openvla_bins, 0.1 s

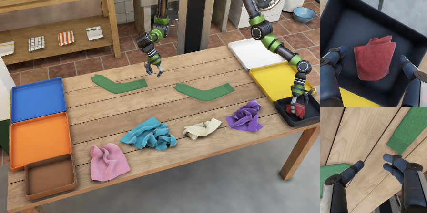R -36 -208 1884, 0 67 74, -83 -41 37, 40, tips 0 -29 145, 12 28 147, -12 28 147. L 835 -2 1793, 27 85 46, -77 48 -43, 106, tips 0 62 146, 12 -61 146, -12 -61 147. Base. Camera 1393, 0 -67 -74

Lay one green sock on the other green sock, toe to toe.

128 128 128 128 128 128 81 128 128 128 128 128 128 128 128 128 125 120 123 128 128 128 215 128 128 128 128 128 128 128 128 128 128 128 128
